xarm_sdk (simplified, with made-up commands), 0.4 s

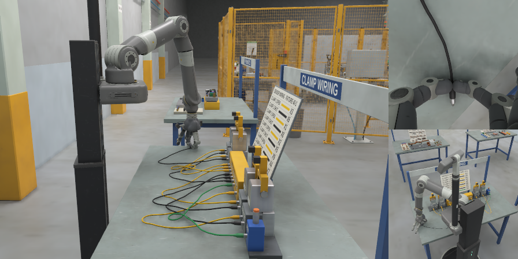R 429 287 854, 0 0 -100, -29 96 0, 0, tips 0 -14 158, 30 115 165, 0 9 159, -30 115 165. Base. Camera 60 -1640 1409, 19 96 -22, 98 -19 0
arm.set_servo_cartesian([429.4, 286.8, 854.0, -179.8, 0.1, -163.0])
arm.set_gripper_position(0)
arm.move_thumb(0.0, -13.8, 157.7)
arm.move_index(30.3, 115.1, 164.6)
arm.move_middle(0.0, 8.8, 159.4)
arm.move_ring(-30.3, 114.7, 164.7)
base.move(0.0, 0.0, 0.0)

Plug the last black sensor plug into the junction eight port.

arm.set_servo_cartesian([429.7, 285.6, 864.8, -179.8, 0.1, -163.1])
arm.move_thumb(0.0, -11.1, 156.4)
arm.move_index(30.3, 112.1, 166.3)
arm.move_middle(0.0, 4.6, 157.6)
arm.move_ring(-30.3, 107.7, 169.7)
